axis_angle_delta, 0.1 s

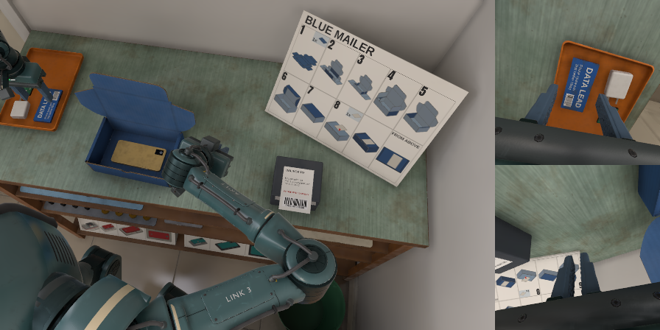R 492 -147 129, 64 -3 -77, 4 100 -1, 10. L 433 389 80, 0 0 -100, -36 93 0, 57. Base. Camera 146 -380 984, 36 17 -92, 44 -90 1

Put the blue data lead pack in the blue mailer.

right position: 0.0 0.0 0.0
left position: 1.4 0.8 -3.0; rotation: 0.00 0.03 -1.00 1.9; gripper: 6.0
base: 0.0 0.0 0.0
